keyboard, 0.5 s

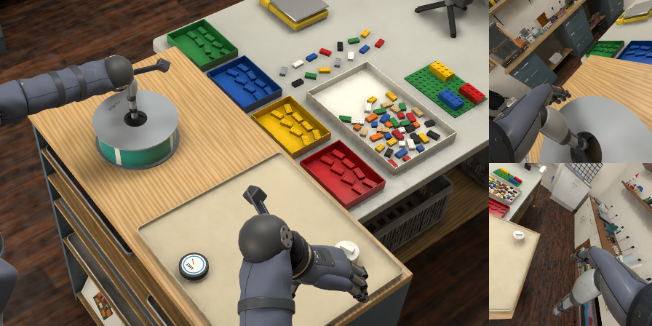R 145 1051 683, 0 100 0, 95 0 30, 96, tips 15 -12 123, 21 106 124, 4 106 125, -13 107 122, -28 104 102. L -239 1283 1366, 7 99 8, 25 6 -97, 92, tips 15 7 124, 21 -100 126, 4 -100 125, -13 -101 122, -28 -100 104. Camera 2218, 2 74 67, 100 -3 0

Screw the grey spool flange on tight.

L> a20 f1 s10 q20
